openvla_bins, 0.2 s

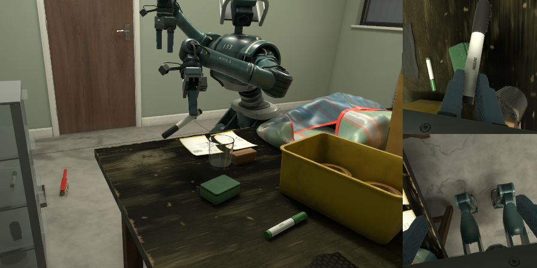R -151 -353 1287, -5 93 36, -46 -34 82, 110. L -23 -60 909, 6 95 -32, -12 32 94, 16. Camera 450, 5 -93 -36

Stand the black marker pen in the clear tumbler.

128 128 128 128 128 128 255 132 123 127 127 156 118 0
